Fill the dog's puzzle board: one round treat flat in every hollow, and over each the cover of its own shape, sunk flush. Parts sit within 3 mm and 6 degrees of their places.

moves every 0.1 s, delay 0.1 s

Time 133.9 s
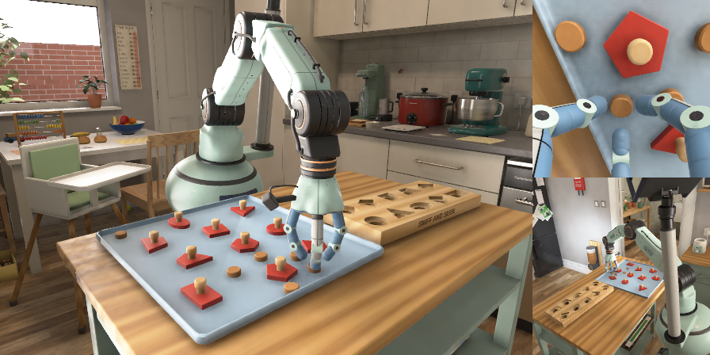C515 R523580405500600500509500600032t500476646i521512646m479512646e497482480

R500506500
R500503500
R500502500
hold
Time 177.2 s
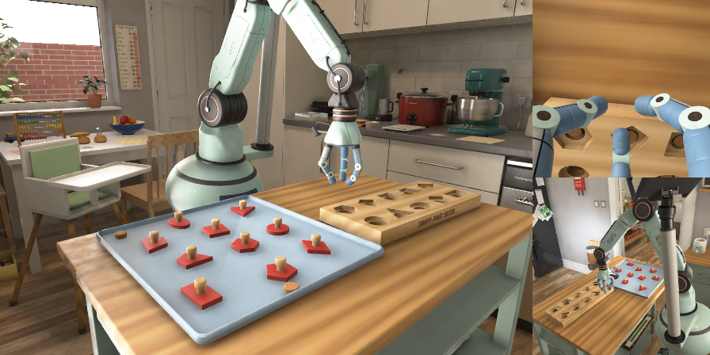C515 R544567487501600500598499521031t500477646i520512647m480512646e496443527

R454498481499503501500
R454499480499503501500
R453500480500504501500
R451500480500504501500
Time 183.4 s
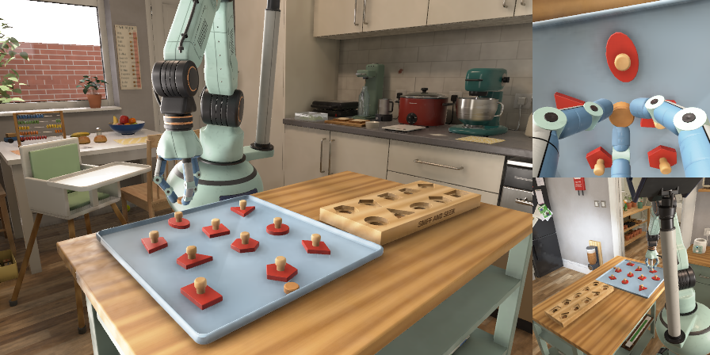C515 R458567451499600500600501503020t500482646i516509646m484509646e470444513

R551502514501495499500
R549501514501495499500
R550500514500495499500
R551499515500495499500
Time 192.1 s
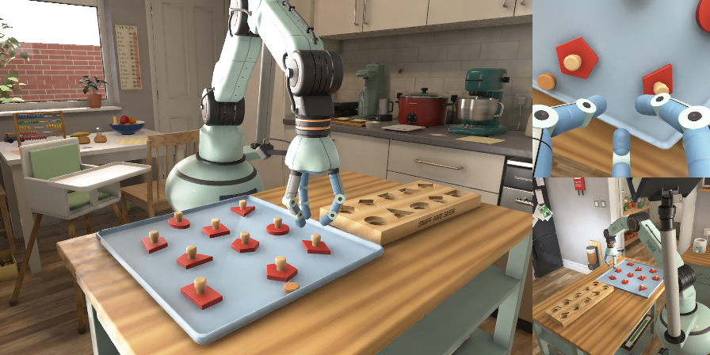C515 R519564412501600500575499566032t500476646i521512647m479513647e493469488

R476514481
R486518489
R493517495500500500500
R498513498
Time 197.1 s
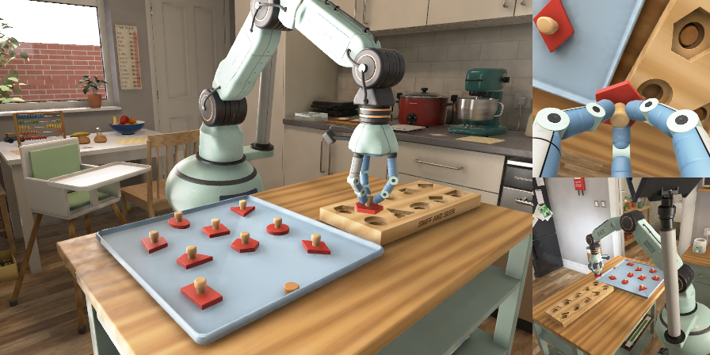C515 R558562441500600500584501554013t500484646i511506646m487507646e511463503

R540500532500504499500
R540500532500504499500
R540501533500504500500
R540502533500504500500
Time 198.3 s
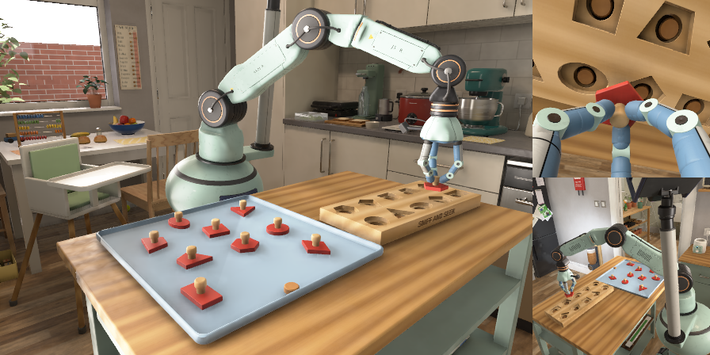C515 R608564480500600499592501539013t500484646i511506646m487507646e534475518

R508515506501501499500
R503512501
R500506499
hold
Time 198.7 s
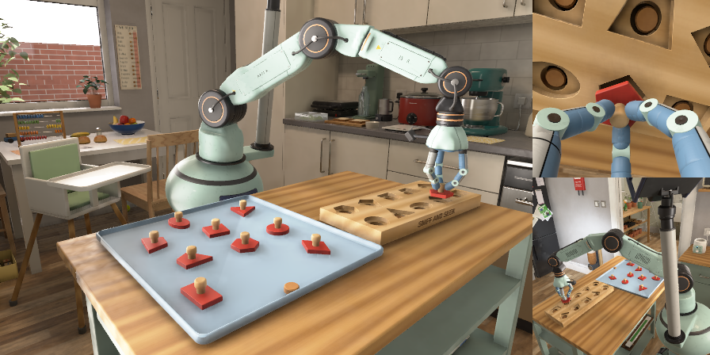C515 R613570483500600500593500537013t500484646i511506646m487507646e538479518

hold
R500501501
R500502503
R500503503t500510495i488493493m512492494
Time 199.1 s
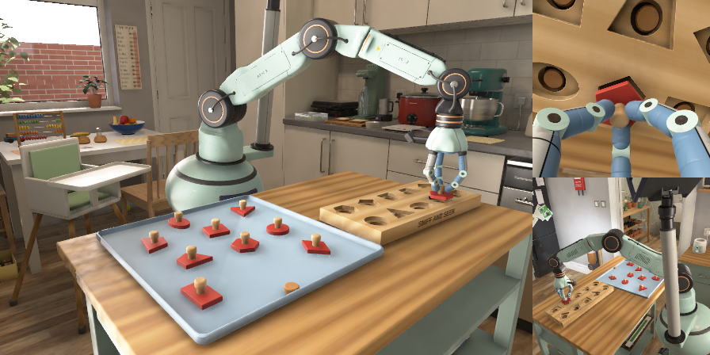C515 R613570483500600500593499537013t500484646i511506646m487507646e538479518

R500502502
hold
hold
R500501499
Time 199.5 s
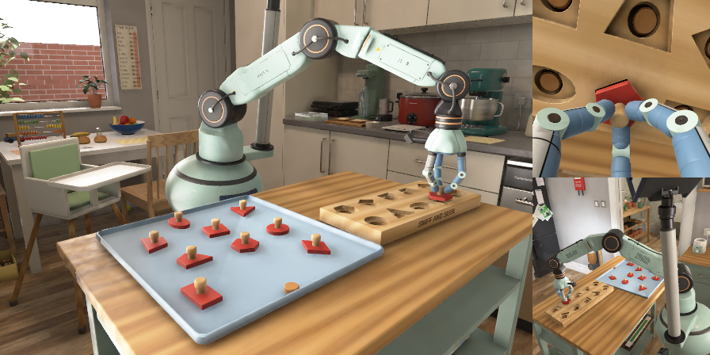C515 R613571484500600500593500537013t500484646i511506646m487508646e538479519

R501502498500499500500
hold
R500502499
R499501500
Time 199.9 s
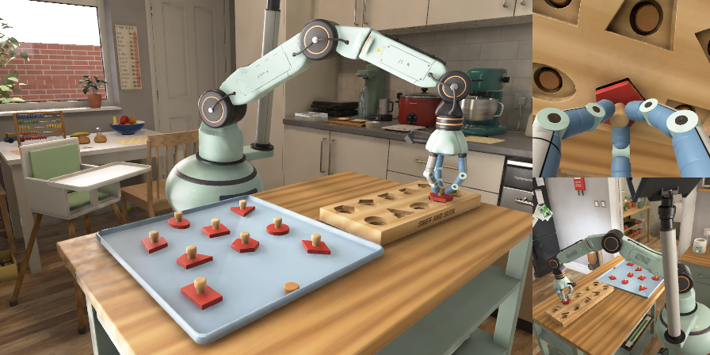C515 R613572483500600500592500538013t500484646i511506646m487508646e539480518

hold
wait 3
R500501500
R500502500
R500502500
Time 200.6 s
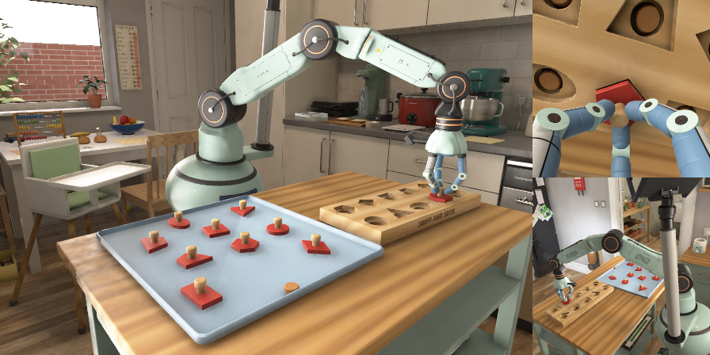C515 R613572484500600500593500538013t500484646i511506646m487508646e539480518

R501502500
R501503500
R500504500
R500503500
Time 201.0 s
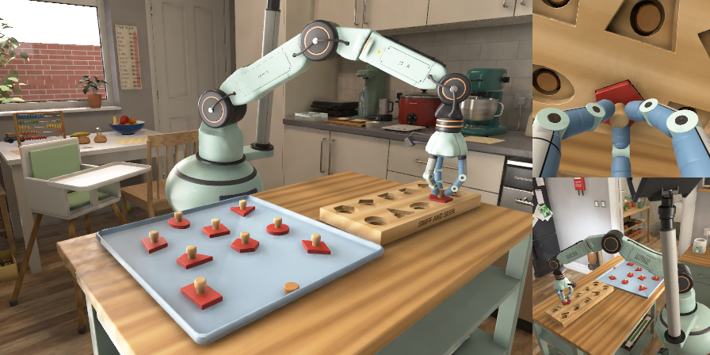C515 R613573484500600500593500538013t500484646i511506646m487508646e539481518

R500502500
hold
R500501499
hold
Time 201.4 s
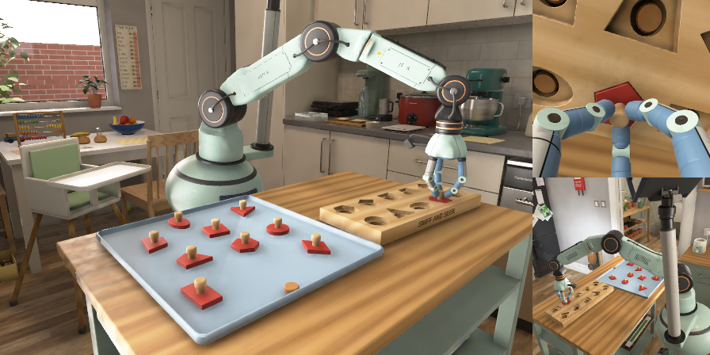C515 R613574483500600500593500538013t500484646i511506646m487507646e539481518

hold
Rt500508496i491495495m509493495
Rt500503499i497498499m503498499
Rt500499500i501501500m499501500
Rt500497500i503502500m497502500
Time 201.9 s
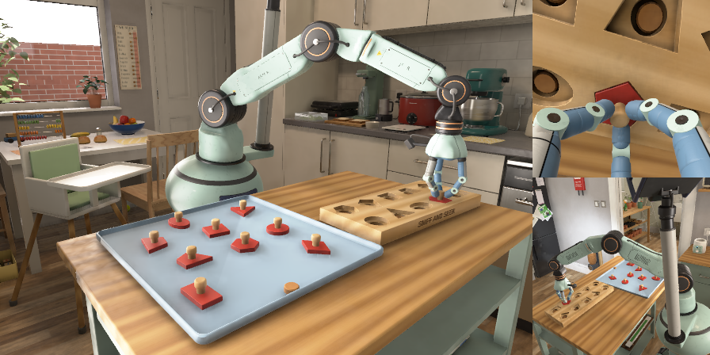C515 R613574483500600500593500538014t500484646i512507646m487508647e539481518

Rt500495500i504502500m496502500
Rt500488500i512507500m489506500
Rt500491500i510506500m492505500
Rt500495500m494503500
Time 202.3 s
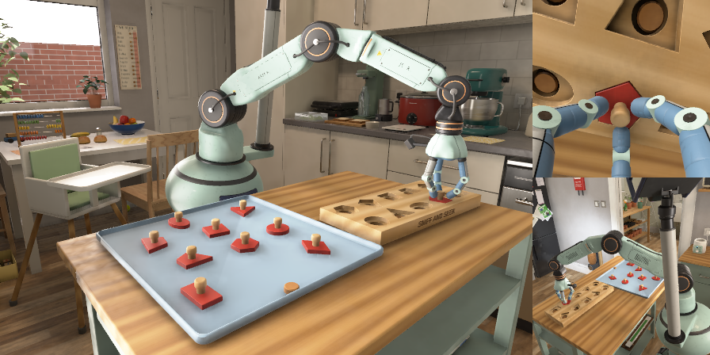C515 R613574483500600500593500538035t500473646i521512646m478513647e539481518

hold
Ri501500500
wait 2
R500494501
R499487501
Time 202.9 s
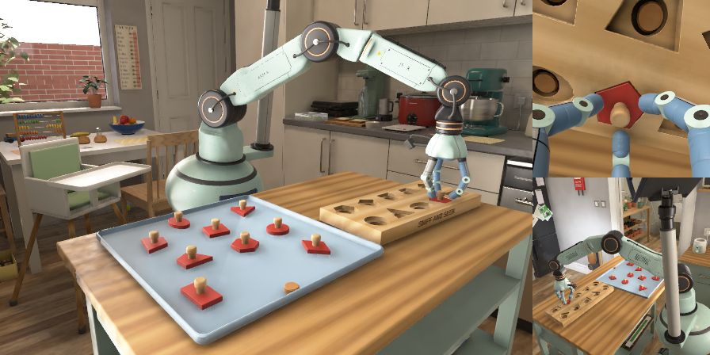C515 R613574483500600500593500538039t500472646i524514646m476514647e539481518

R495482496500502500500
R488481490500504501500
R477485480500507500500
R466491471500511500500
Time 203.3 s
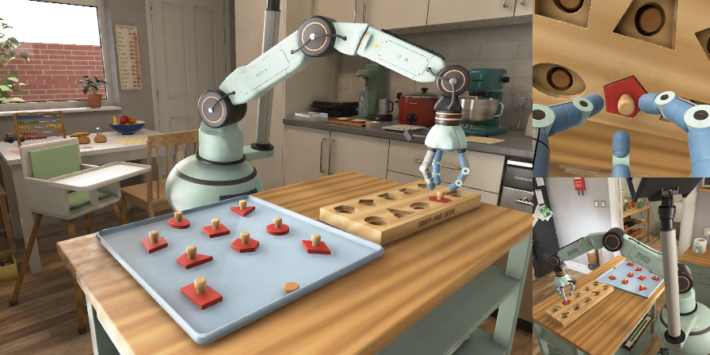C515 R609567480500600500594500534039t500472646i524514646m476514647e534475517

R459496466500513500500
R457499464500514500500
R460500464500514501500
R463501464500514501500
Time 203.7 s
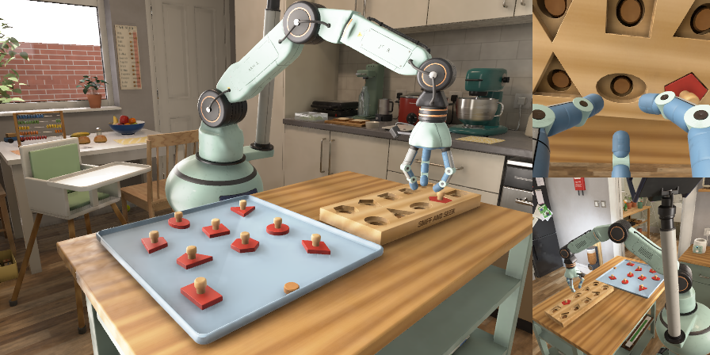C515 R594565468501600500598499518039t500472646i524514646m476514647e527470512

R464501465500514501500
R463500465500514500500
R461500464499514500500
R461500464499513501500
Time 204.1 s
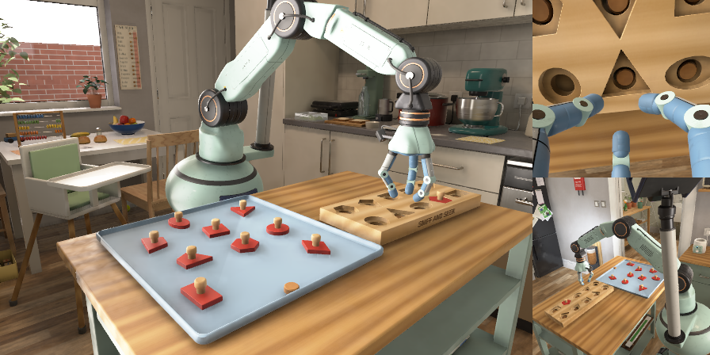C515 R578565452501600501600500496039t500472646i524514646m476514647e519468506

R460500464500514501500
R461500464500514500500
R461501465500514500500
R459502465500514501500
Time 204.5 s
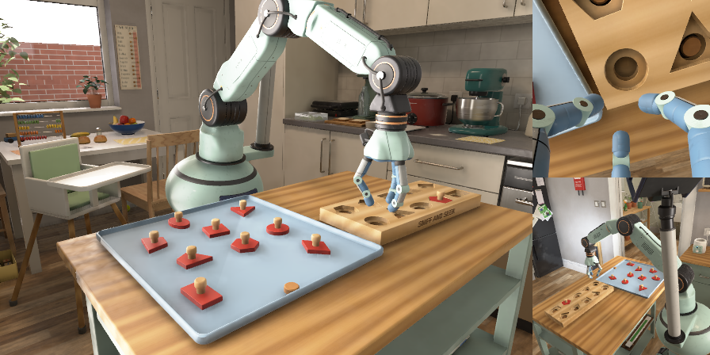C515 R558565435501600500596500473039t500472646i524514646m476514647e510468497

R459500463499514501500
R460499462499514500500
R463500464500513500500
R464500465500513500500
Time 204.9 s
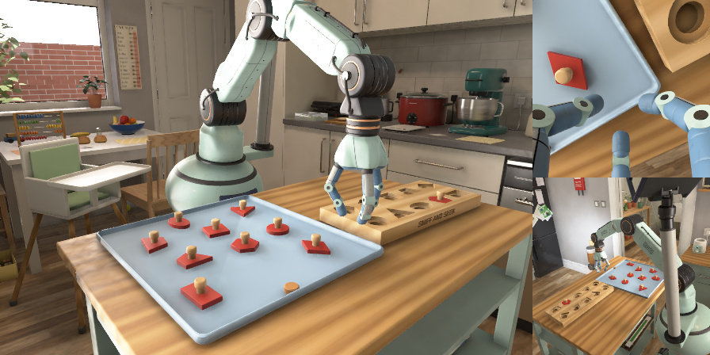C515 R540565419500600500588500453039t500472646i524514646m476514647e502472489

R463501466499514501500
R462501466499514501500
R462502466500514500500
R462504467500513500500
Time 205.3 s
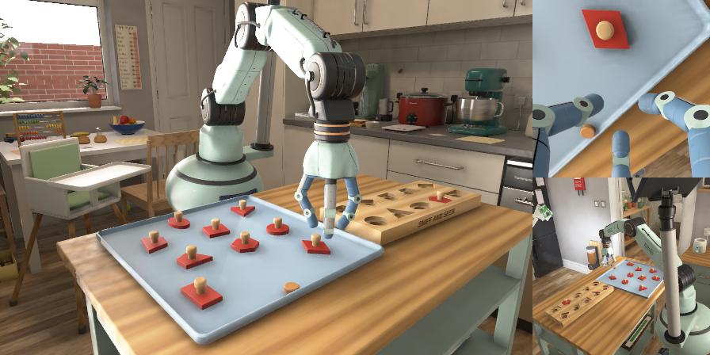C515 R526566405500600500578500438039t500472646i524514646m476514647e497477483

R465510470499512500500
R471517475499510500500
R482523485500506500500
R492524494500503500500
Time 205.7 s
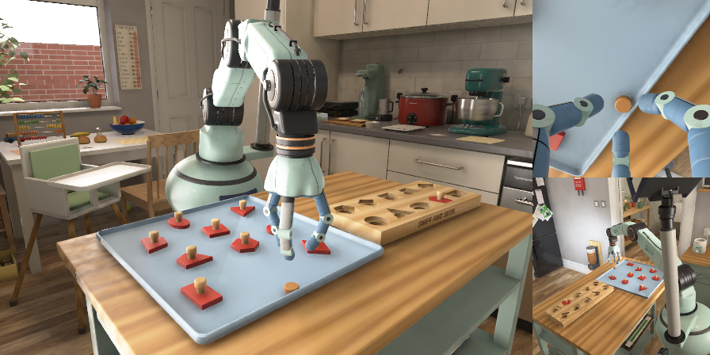C515 R511570393500600500566500425039t500472646i524514646m476514647e490488475

R498520498
R500513500
R500507500
hold
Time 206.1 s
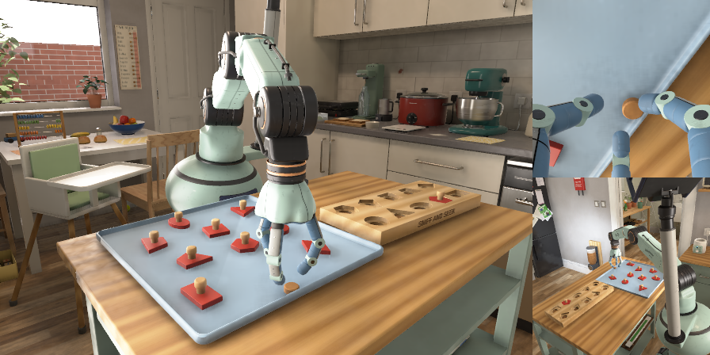C515 R509578391500600501564500423039t500472646i524514646m476514647e489493472

hold
hold
R501501500
R502503499
R502504498
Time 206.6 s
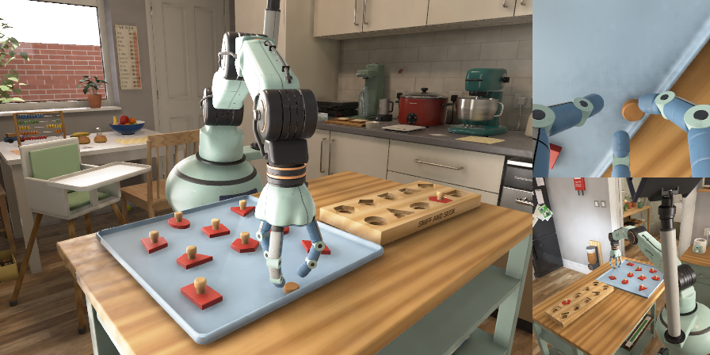C515 R509579391500600500564500423039t500472646i524514646m476514647e490493472

R501503498
R501502499
hold
hold
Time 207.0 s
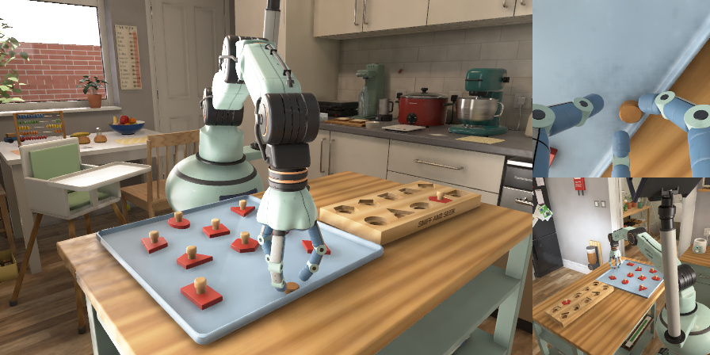C515 R509580390500600500564500423039t500472646i524514646m476514647e490495472

hold
R500501500
hold
R501502500
R501503500
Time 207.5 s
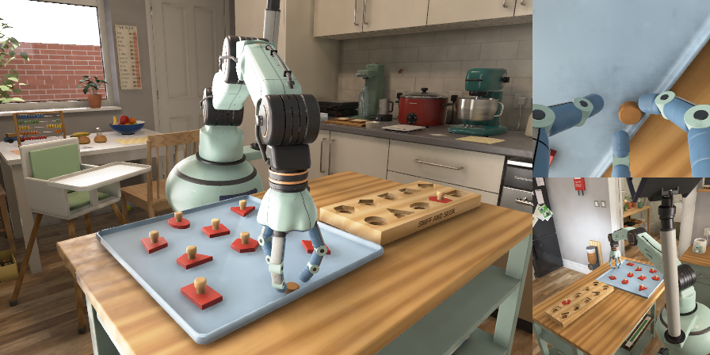C515 R509581390500600500564500423039t500472646i524514646m476514647e490495472

R500504500
R500504501
R500504500
hold
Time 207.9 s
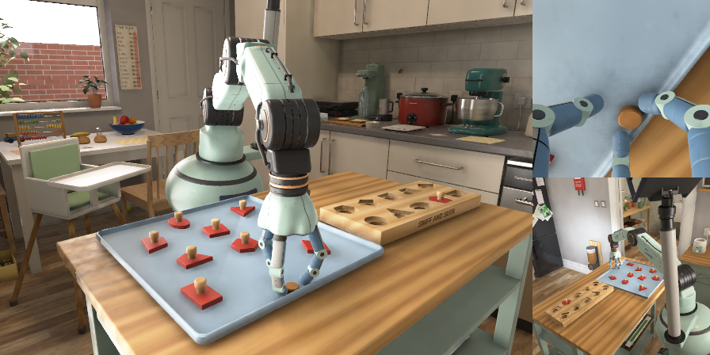C515 R510582390500600500564500423039t500472646i524514646m476514647e490495471

R499501499
hold
hold
hold
R500501501
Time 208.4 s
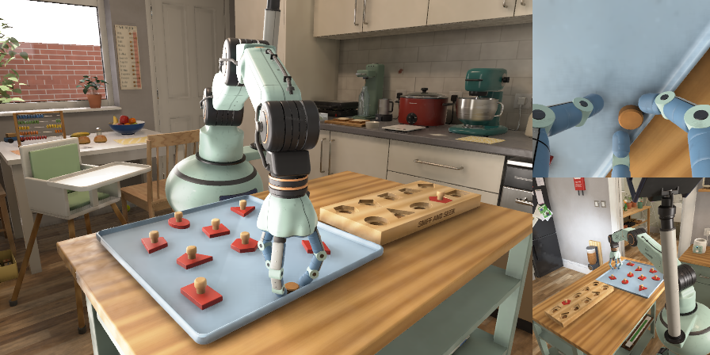C515 R509583390500600500564500423039t500472646i524514646m476514647e490496471

Rt500505500i496498500m504498500
R500501500
Rt500505500i496498500m504498500
Rt500504500i496498500m504498500
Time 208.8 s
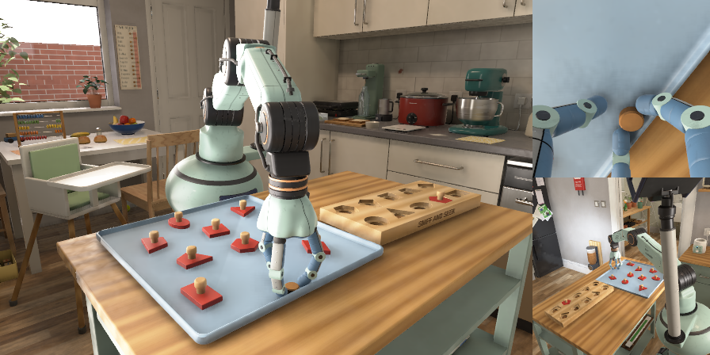C515 R509583390500600500564500423031t500477646i521512646m479512647e490496471

Rt500503499i496498498m504498498
Rt500506498i492496497m508495497
Rt500507497i490494495m511494495
Ri490495496
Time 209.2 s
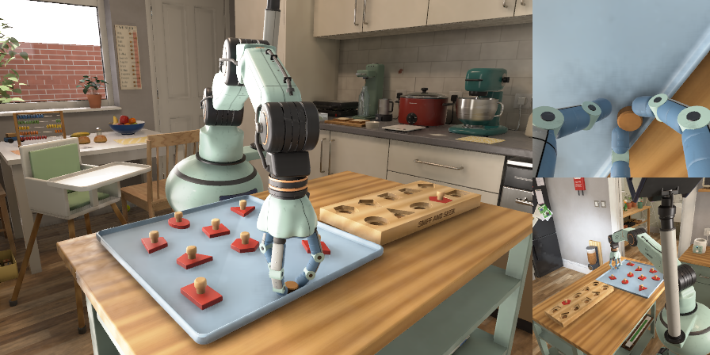C515 R509583390500600500564500423021t500484645i518509645m482508646e490496471

hold
hold
Rt500494503i499504502m500504502
R500500502i500505502m500505502
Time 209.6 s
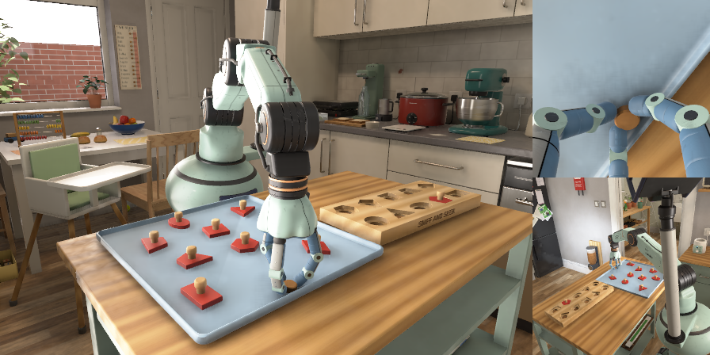C515 R509583390500600500564500423019t500486643i518507645m482507645e490496471

R498500504i499505502m501505502
R497501505t500498501
R496502505i498501500m502502500
R496502504m502500499
